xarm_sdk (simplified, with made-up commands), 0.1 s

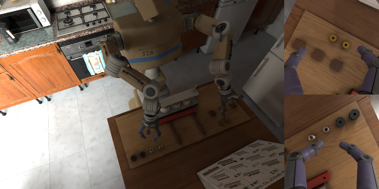R 575 -246 119, 31 -19 -93, -51 -86 1, 32, tips 0 -25 146, 0 24 147. L 583 247 110, 37 22 -90, 51 -86 0, 109, tips 0 64 146, 0 -62 147. Base. Camera 860 -330 963, -55 14 -82, 35 94 -7
right.set_servo_cartesian([574.7, -246.3, 118.6, 179.7, -21.7, -30.7])
right.set_gripper_position(216)
right.move_thumb(0.0, -24.7, 146.3)
right.move_index(0.0, 24.0, 146.6)
left.set_servo_cartesian([582.7, 246.9, 110.0, -179.7, -25.4, 30.8])
left.set_gripper_position(737)
left.move_thumb(0.0, 63.5, 145.9)
left.move_index(0.0, -62.3, 146.7)
base.move(0.0, 0.0, 0.0)

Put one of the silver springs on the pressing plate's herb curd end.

right.set_servo_cartesian([599.8, -249.5, 102.3, 180.0, -25.9, -26.2])
right.set_gripper_position(217)
right.move_thumb(0.0, -24.6, 146.4)
right.move_index(0.0, 24.2, 146.5)
left.set_servo_cartesian([601.9, 255.0, 99.0, -179.8, -29.9, 26.4])
left.set_gripper_position(736)
left.move_index(0.0, -62.7, 146.6)
base.move(0.0, 0.1, 0.0)
